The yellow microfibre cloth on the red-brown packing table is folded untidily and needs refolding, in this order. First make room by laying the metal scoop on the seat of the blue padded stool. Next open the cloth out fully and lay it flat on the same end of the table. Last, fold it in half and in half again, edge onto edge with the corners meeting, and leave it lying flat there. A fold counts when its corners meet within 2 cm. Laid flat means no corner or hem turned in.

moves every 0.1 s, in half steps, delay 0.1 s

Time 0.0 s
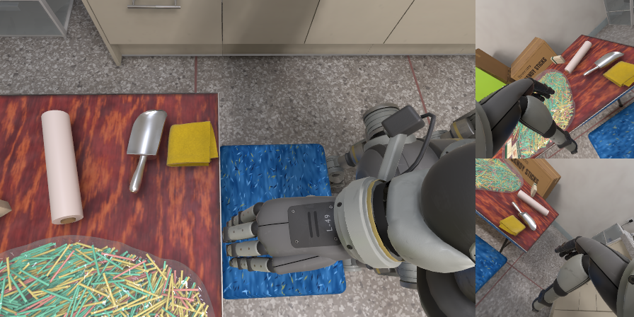C569 R538587369500600500400500495081t513490603i518589604m503590605r489590602l476588586e620547425 L517582262500600500600500505081t513510603i518411604m503411605r489410602l476412586e590583221

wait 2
Li501500500r500509501l500502501
Lm501500500r500536496l502520506
Li502500500m502500500r502554473l505545497
Lr502545457l506552474
Lr502522461l504534460
Ll502512467
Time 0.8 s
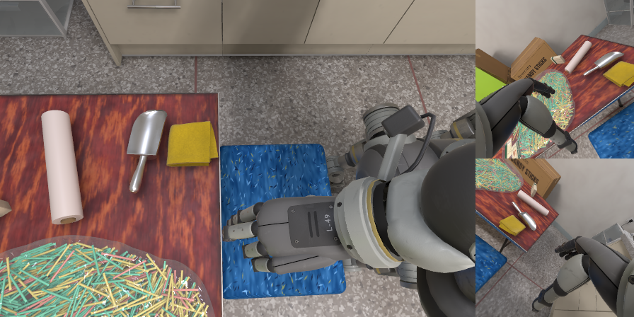C569 R538587369500600500400500495081t513490603i518589604m503590605r489590602l476588586e620547425 L517582262500600500600500505081t513510603i519411604m505411605r491463579l480456584e590583221

Ll500501487
Lr500500498l501500498
Lr500500498l500500498
Ri501500500r500491501l500498501 Ll500499498
Rm501500500r500464495l502480506 Lr500500498l500499498
Ri502500500m502500500r502446473l505455497
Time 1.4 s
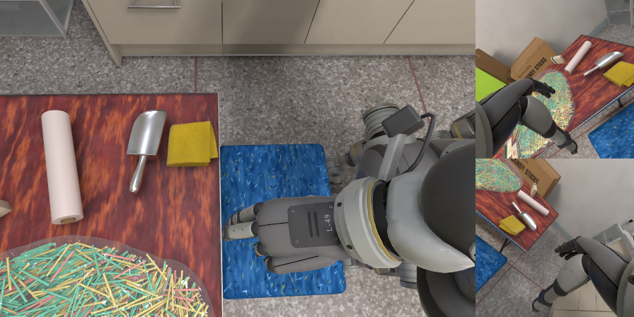C569 R538587369500600500400500495081t513490603i518589604m503590605r489588602l476587586e620547425 L517582262500600500600500505081t513511603i520411604m505411605r491467557l482468551e590583221

Rr502455456l506448474
Rl504466460 Lr500499499
Rr501496480l502488467
Rl500499487
Rr500501496l500500496 Li500502501
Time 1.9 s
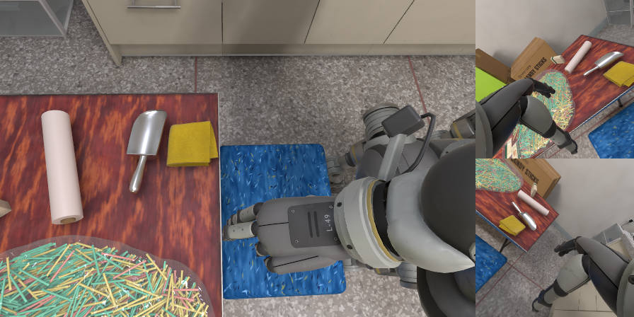C569 R538587369500600500400500495081t513489603i520589604m505590605r491533560l482532555e620547425 L517582262500600500600500505081t513511603i520411604m505411605r491466556l482467550e590583221

R483506489l500501498 L498508500500506502500t500496501i500504501m500504500
R460518473500502500500r500501497l500501498e454554474 L494522499502516504500t500495502i500505502m500503501
R441526463500504500500e440580455 L492532497502522506500t500499500i500501500m500501500
R430530454500504500500 L492536495505528508500t500499500i500503500m500502500
R423530448 L490538495505530510500t500496500i500505499m500505499
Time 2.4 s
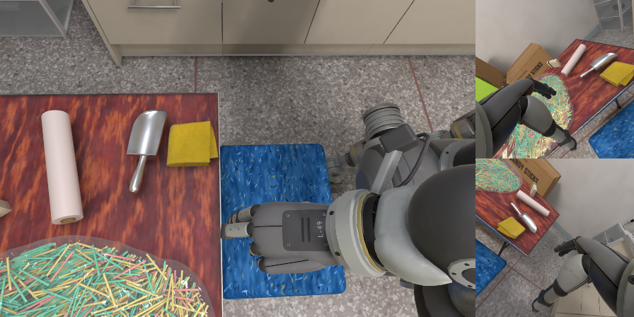C569 R531590364500600500400500497081t513489603i520589604m505590605r492534556l482533550e611557420 L516586262498600501600502495081t513507604i520415606m505413606r491466555l482467550e594584218

R419534443500504500500 L488542495505532510500t500491501i500505500m500509500
R419534443 L488544497505532510500t500490501i500505500m500510500
R419534445500504502500 L490544497505532510500i500506500m500511500
R419534447500504502500 L490542497505532510500t500496499i500506500m500505500
R419534445500504500500 L490542495505532510500t500497498i500508500m500505500
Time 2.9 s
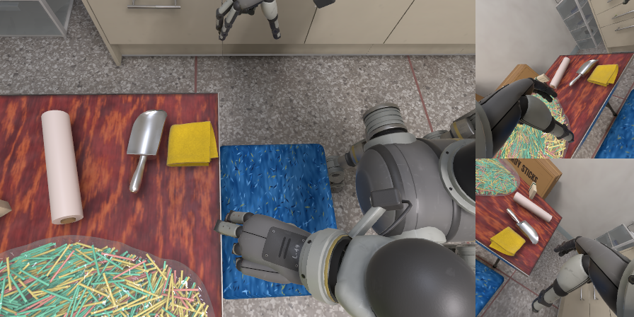C569 R509599349500600500400500500081t513489603i520589604m505590605r492534556l482533550e591574399 L512598261490599507593512466061t513497606i520423605m505424605r491466555l482467550e601582209

R419534445498504500500t500501500m500499500 L488544495505532510500t500494499m500506500
R419534445498504502500 L488544495503532510500t500491500i500507500m500509500
R419534447500504502500 L488542497503532510500t500489500i500505500m500505500
R419534447500504502500 L488542497505532510500t500489500i500507500m500506500
R419534447500504502500t500501501i500498501m500498500 L490540495505530510500t500491500m500505500
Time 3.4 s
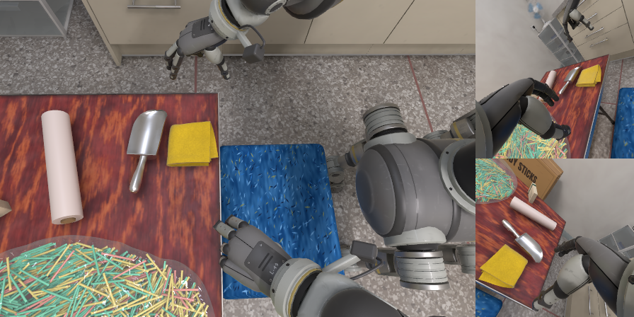C569 R487609333501600500400501504081t513491603i520589604m505589605r492534556l482533550e574578378 L509609260484598514577521439042t513488605i520433605m505434605r491466555l482467550e602577203

R419534447500504500500t500499500i500499500m501500500 L494526497502520506500t500497500i500505500m500505500
R419534447500504500500m500501500 Lt500497500i500505500m500505500
R421534448498504502500m500501500 L500500500t500497499i500502499m500502499
R426532452498504502500 Lt501486497i500507499m500507498r500500498l500500498
R449522466 Lt499500500i500501500m500501500r501500500l500501500
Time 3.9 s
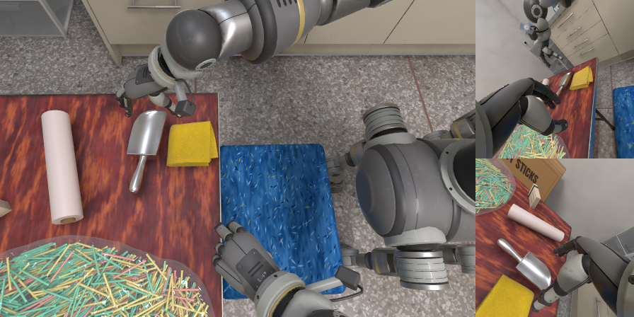C569 R465618318501600500400501507081t513490603i520585606m505589605r492534556l482533550e557571355 L507615260482597519566526429027t513480605i520440605m505441605r491466555l482467550e600575201

R479510486500502502500t500501500 Lt500493498i500504499m500504499r500500499l500500499
Lt499506501i500499500m500498501r500500501l500500501
R500500502
Li500498501
hold
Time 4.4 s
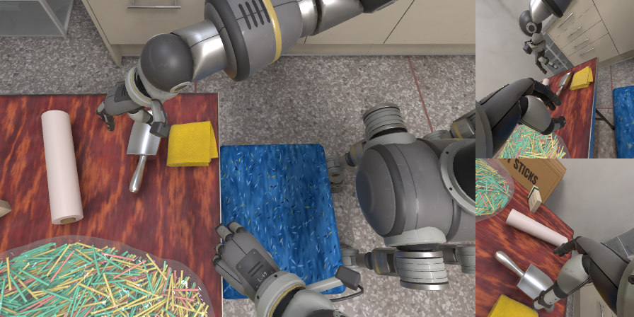C569 R458621313500600500400500508081t513491603i520584606m505589605r492534556l482533550e552565346 L507615260483597519566526429021t513476604i520443605m505443605r492466555l482467550e600575201

hold
R500500502
hold
hold
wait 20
R504512502501500506500t500508501i500499500m500497500
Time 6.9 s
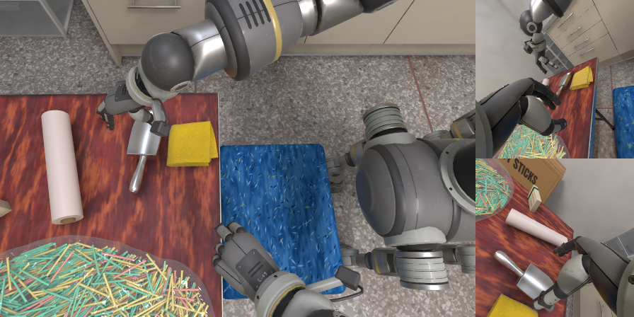C569 R458621314500600500400500508081t513491603i520586605m505589605r492534556l482533550e552566346 L507615260483597519566526429024t512479604i520442605m505442605r492466555l482467550e600575201

R510524501501500512500t500511501i500495500m500493500
R514530501501500512500t500513501i500492500m500490500
R512526499501500514500t500512500i501494499m500489500
R512528501501500514500t500512500m500489500
R512528501501500514500t500512500i500496499m500489500e517518511
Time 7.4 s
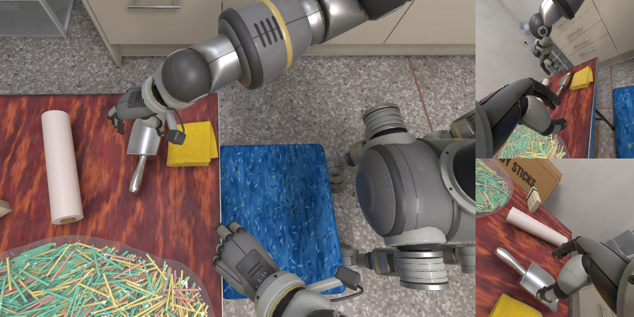C569 R460626314490600501401490508061t513504605i520576607m505579605r492534556l482533550e557571348 L507615260483597519566526429024t512479604i520442605m505442605r492466555l482467550e600575201

R510528501501502514500t500512500i500493499m500489500e517518509
R512530501501502514500t500511500i500490500m500489500e520518502
R512528499501500512500t500503500i500489500m500488500e520518498
R512526501503500514500t500502500i500489500m500495500e520516498
R512528501501500514500t500502500i500495500m500495500
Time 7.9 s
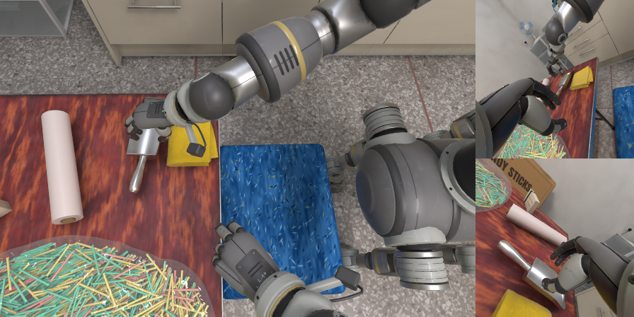C569 R463634314478597502403478509032t513520605i520566605m505562605r492534556l482533550e562576349 L507615260483597519566526429024t512479604i520442605m505442605r492466555l482467550e599576201

R512530501501500514500i500495500
R510528501501500514500t500503499m500497499
R512526499501500512500t501513496i499492498m500492497r500500498l501500498
R506516499501500508500t500500499i500499500m500499500r500499500l501500500
Rt500506499i500496499m500497500r500500499l500500499
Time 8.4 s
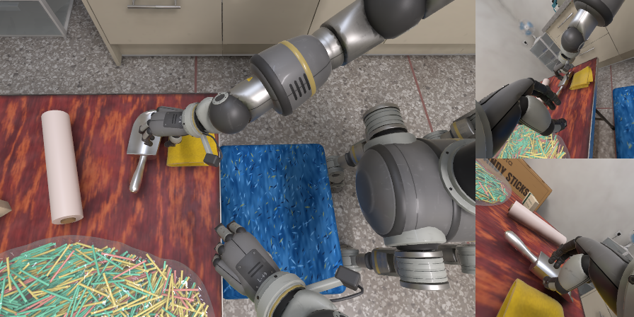C569 R466642314466594503407465509020t513524604i520557605m505556604r492534555l482533550e567580348 L507615260483597519566526429024t512479604i520442605m505442605r492466555l482467550e599576201

R500500502t499494502i500502501m500504502r500500501l500500501
hold
R500502500t500496502i500501501m500501501
R494510501t500499501
R490516501t500501500i500498500m500498500
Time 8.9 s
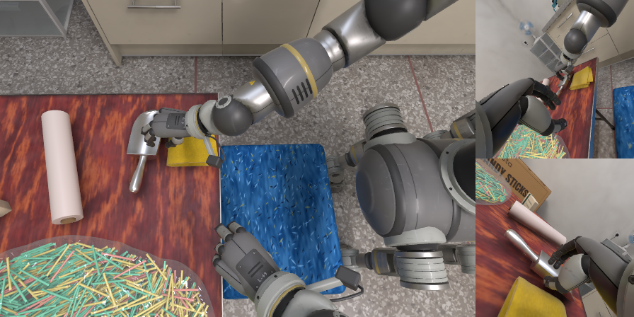C569 R466642314464593503407464508021t512523604i520556605m505556606r492534555l482533550e567580347 L507615260483597519566526429024t512479604i520442605m505442605r492466555l482467550e600576201

R488520501
R490522501
R494524501
R494522501
R496512500
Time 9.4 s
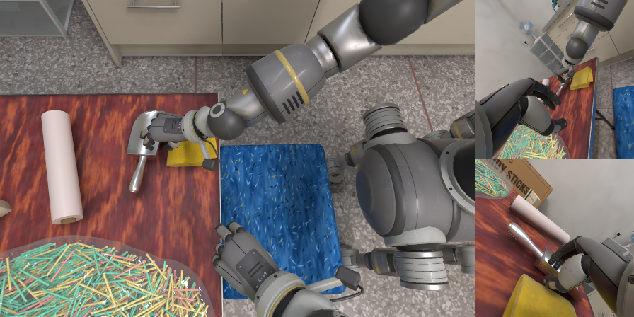C569 R463648315464593503407464508018t512524604i520554606m505555606r492534555l482533550e562576341 L507615260483597519566526429024t512479604i520442605m505442605r492466555l482467550e600576201

hold
L500500500
Rt500501500i500498500m500498500
Rt500504500i500494500m500494500
hold
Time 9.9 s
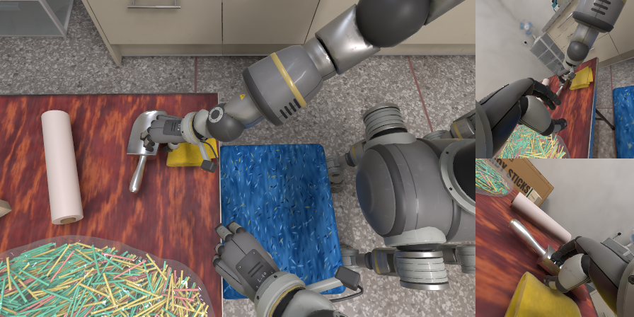C569 R463650315464593503407464508017t512524604i520553606m505554606r492534555l482533550e560574338 L507615259483597519566526429024t512479604i520442605m505442605r492466555l482467550e599576201

Rt500505500i500494500m500494500
Rt500504500i500494500m500494500
Rt500504500i500494500m500494500
Rt500504500i500493499m500494499
Rt500505500i500496499
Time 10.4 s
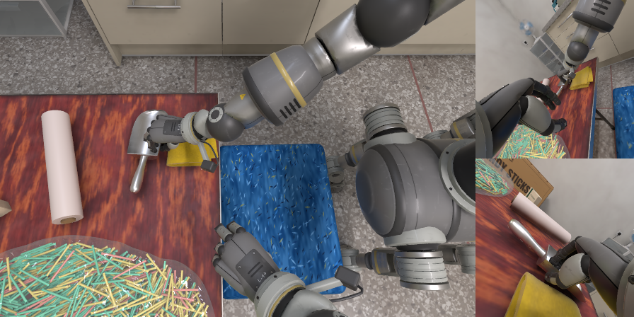C569 R463650315464593503407464508002t513530605i520545606m505545606r492534555l482533550e560574338 L507615260483597519566526429024t512479604i520442605m505442605r492466555l482467550e599576201

Rt500504499m500498499
Rt501509497i499496499m499497498r500500498l500500498
Rt501510496i498495498m499496498
Rt501511496i498493497m499494497r500500497l501500498
Rl501500498
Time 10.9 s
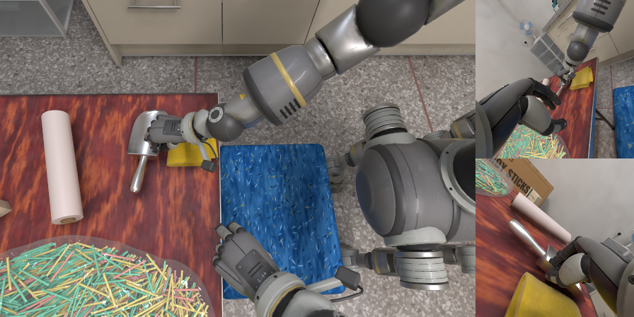C569 R463650315464593503407464508000t513531604i520543606m505543606r492534554l482533548e560574338 L507615259483597519566526429024t512479604i520442605m505442605r492466555l482467550e599576201

Rt501510497i499494498r500500498
Rm500495498r500500498l500500498
R502500498
R503500484502490498500r500500498l500500498
R503498466502480498500
R504496457500476498500r500500498l500501498
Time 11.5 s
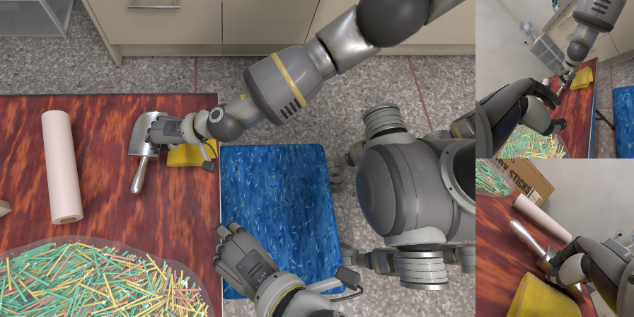C569 R463650313465594502407465506000t513531605i521543606m505542605r492534551l482533546e561574338 L507615260483597519566525429024t512479604i520442605m505442605r492466555l482467550e599576201

R508498457500474498500
R510498455500470498500
R514500453500468498500r500501499l500501499
R518500452498468500500
R522500452498468500500
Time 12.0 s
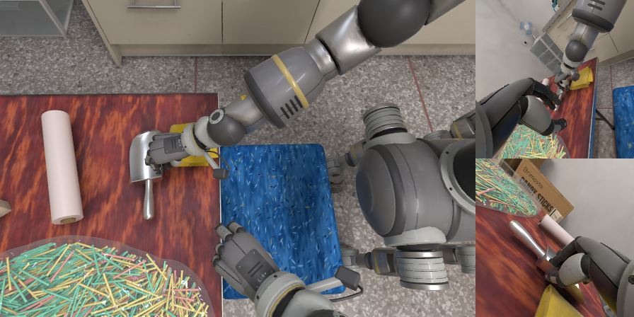C569 R466649301467594494408466481000t513531605i521543606m505542606r492534549l482534544e561574339 L507615260483597519566526429024t512479604i520442605m505442605r492466555l482467550e599576201

R526500456500470500500
R531500457500474502500r499501499
R537502461498478502500
R539502465498480500500
R542504474500486500500
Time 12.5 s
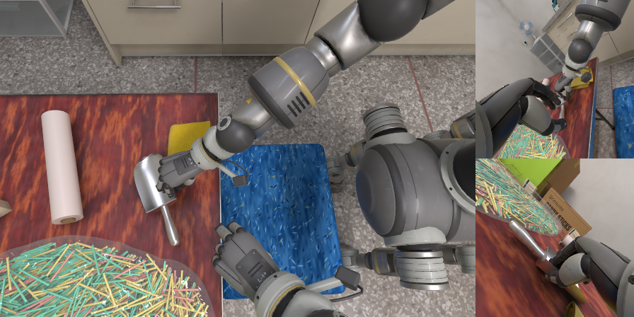C569 R474649288468594484416465458000t513531605i521543606m505542606r491535548l482535543e562576343 L507615260483597519566526429024t512479604i520442605m505442605r492466555l482467550e599576201

R545504486500494500500e517516537
R547502492e523518538
R544500494e525518532
R526500496
R508502501
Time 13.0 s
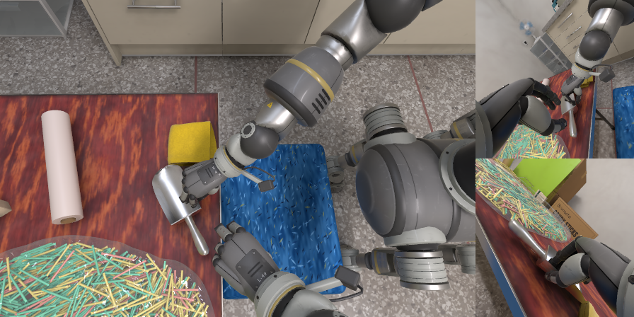C569 R486649284469594482419465453000t513531605i521543606m505542606r491535547l482535543e567580352 L507615260483597519566526429024t512479604i520442605m505442605r492466555l482467550e599576201

R500500500
hold
hold
hold
hold
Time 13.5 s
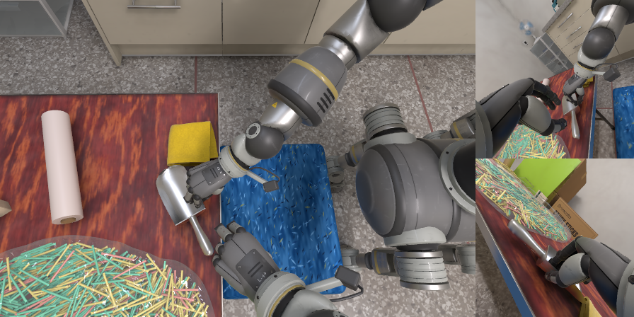C569 R487649284469594482419465453000t513531605i521543606m505542606r491535547l482535543e568581353 L507615260483597519566526429024t512479604i520442605m505442605r492466555l482467550e599576201

R498502498
hold
hold
hold
Rt501506498i499497499m500498499
Rt500499500i500499500m500499500
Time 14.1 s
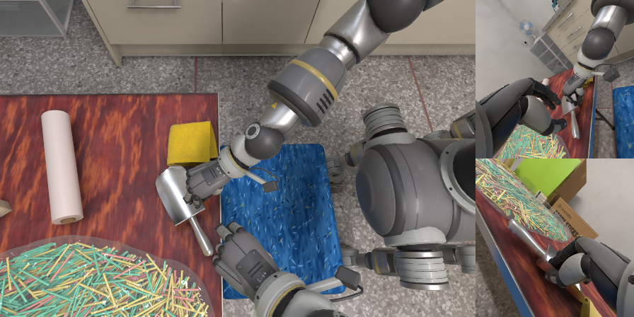C569 R487650284469594482419465453000t513531605i521542606m505542606r491535547l482535543e568581353 L507615260483597519566526429024t512479604i520442605m505442605r492466555l482467550e599576201

Ri500501500m500501500
hold
R500500498t500500499i500502501m500502500
Ri501506501m500502500
Rt500496499i501508500m500506500
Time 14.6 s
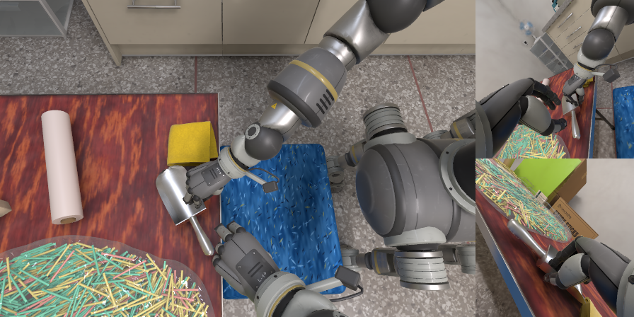C569 R487650284469594482419465453003t513528605i520543606m505544606r491535547l482535543e568581352 L507615260483597519566526429024t512479604i520442605m505442605r492466555l482467550e599576201

Rt500493500i500514500m500510500r500500503l500499503
Rt500492500i499511499m500510500r500499503
Rt500496501i499507500r500498504l501498503
Rt500499500i499501500r500499504l501499504
Rt500502500r500500504
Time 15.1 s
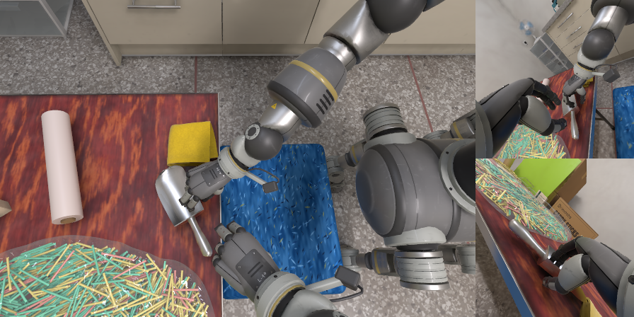C569 R487650284469594482419465453022t512521605i520556605m505555606r491534551l482533546e568581352 L507615260483597519566526429024t512479604i520442605m505442605r492466555l482467550e599576201

R500494502t500499500i500502500m500503500
R502482502t500495500i500506500m500507500r500500502l500500501
R500474500502498496500t500498500i500503500m500503500l500500501
R498474498505498492500t500496500i500504500m500504500
R496478496507500489500t500499500i500501500m500501500
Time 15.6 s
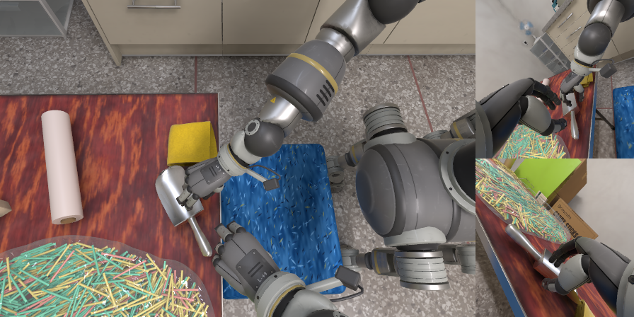C569 R487645284471594483419467452029t512519605i520560606m505560606r491534555l482533550e566579356 L507615260483597519566526429024t512479604i520442605m505442605r492466555l482467550e599576201

R496482496507500487500t500496500i500504500m500504500
R494486497507500487500t500498500i500501500m500501500
R494490495507500487500t500495500i500504500m500504500
R493496491505500490500t500493500i500506500m500507500
R491498491505500492500t500490500i500510500m500510500
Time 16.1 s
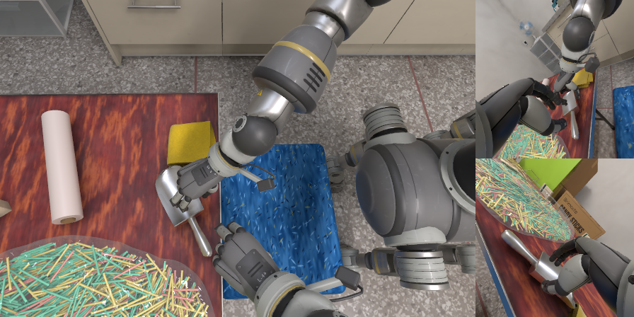C569 R486642283482598490416479450037t512515605i520564606m506564606r491534555l482533550e558572357 L507615260483597519566526429024t512479604i520442605m505442605r492466555l482467550e599576201

R491502493505500492500t500489500i500511500m500511500
R491502493505500492500t500489500i500512500m500511500e478476478
R491502493505500492500t500488500i500511500m500511500
R489500493505500492500t500488499i500509500m500511499
R493502491503500490500t501489498i500510498m500511499
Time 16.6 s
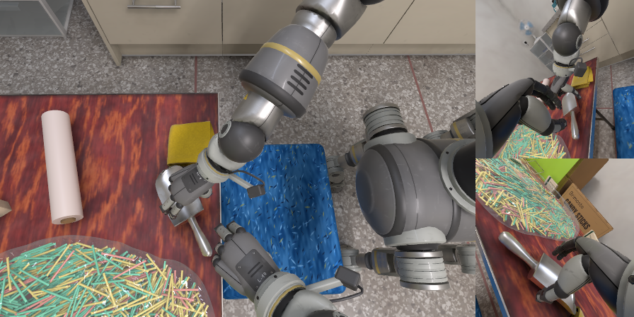C569 R484642281490599495415488449071t512498605i520581606m506581606r491534555l482533550e552566351 L507615260483597519566526429024t512479604i520442605m505442605r492466555l482467550e599575201

R491502493503500492500
R491502493505500492500
R491500493505500492500t500499500
R493500493503500494500
hold
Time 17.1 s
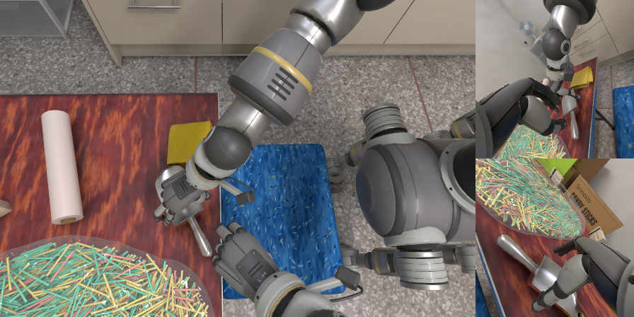C569 R482643279498600499414498449081t513489603i520587605m506590605r491534555l482533550e550562343 L507615260483597519566526429024t512479604i520442605m505442605r492466555l482467550e599575201

hold
hold
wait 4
R500500502
hold
hold
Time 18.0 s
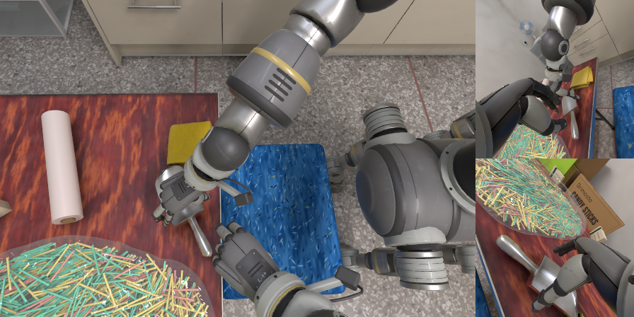C569 R482643279498600499414498449081t513490603i520587605m506590605r491534555l482533550e549562342 L507615260483597519566526429024t512479604i520442605m505442605r492466555l482467550e599576201

hold
R498516498502498498500
R496532496504496496500
R498536496
R500530498
R500518500
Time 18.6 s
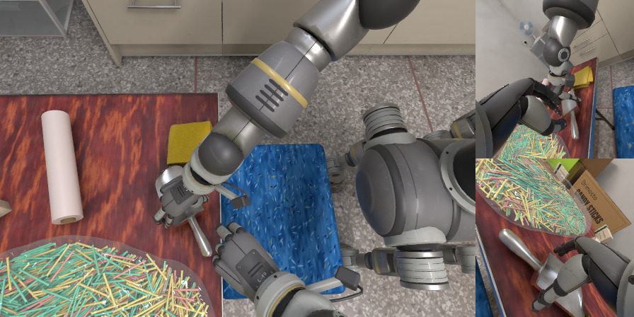C569 R481648278500600501415501448081t513490603i520587605m506590605r491534555l482533550e551563334 L507615259483597519566525429024t512479604i520442605m505442605r492466555l482467550e599576201

hold
hold
Rt500501500i500499500m500497500
Rt500505501i500496500m500494500
Rt500504501i500498500
